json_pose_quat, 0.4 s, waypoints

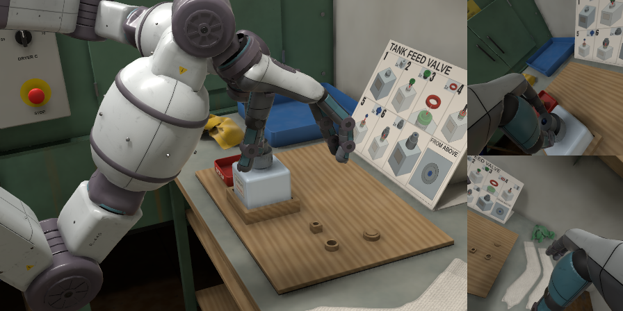R 601 -33 324, 1 0 -100, 100 0 1, 119, tips 21 -13 152, 30 130 154, 6 130 155. L 628 364 170, -1 0 -100, -21 -98 0, 17, tips 22 -31 153, 23 -82 154, 8 -54 87. Base. Camera 388 -864 732, 13 89 -43, 98 -18 -7
{"right": {"position": [0.601, -0.033, 0.324], "rotation": [0.003, 0.707, 0.707, 0.001], "gripper": 0.119, "thumb": [0.021, -0.013, 0.152], "index": [0.030, 0.130, 0.154], "middle": [0.006, 0.130, 0.155]}, "left": {"position": [0.628, 0.364, 0.170], "rotation": [0.002, -0.994, 0.107, 0.005], "gripper": 0.017, "thumb": [0.022, -0.031, 0.153], "index": [0.023, -0.082, 0.154], "middle": [0.008, -0.054, 0.087]}, "base": [0.000, 0.000, 0.000]}

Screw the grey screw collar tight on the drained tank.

{"right": {"rotation": [0.002, 0.707, 0.707, 0.001]}, "left": {"position": [0.630, 0.363, 0.169], "rotation": [-0.006, -0.880, 0.475, 0.000], "gripper": 0.003, "thumb": [0.023, -0.043, 0.151], "index": [0.025, -0.070, 0.151], "middle": [0.008, -0.054, 0.082]}}
